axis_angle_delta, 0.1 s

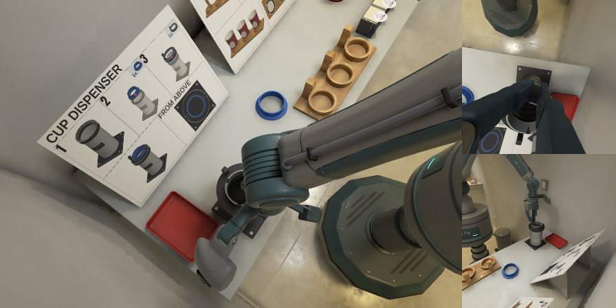R 341 453 174, 1 2 -100, -14 99 2, 11. Base. Camera 278 534 755, 32 -17 -93, -63 -77 -7

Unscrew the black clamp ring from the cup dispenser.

position: 0.7 -2.6 0.0; rotation: -0.04 0.00 1.00 26.0; gripper: 0.0
base: 0.0 0.0 0.0
